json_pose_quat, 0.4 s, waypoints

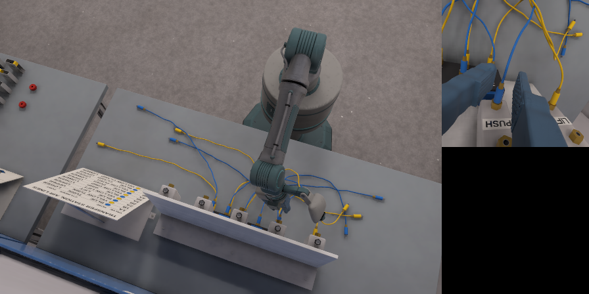R 585 267 209, -6 30 -95, -29 91 31, 26. Base. Camera 898 319 1437, -27 -26 -93, -60 80 -5
{"arm": {"position": [0.585, 0.267, 0.209], "rotation": [0.008, 0.151, -0.976, -0.157], "gripper": 0.026}, "base": [0.000, 0.000, 0.000]}

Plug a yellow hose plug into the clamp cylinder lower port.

{"arm": {"position": [0.565, 0.259, 0.234], "rotation": [0.010, 0.151, -0.976, -0.156]}}
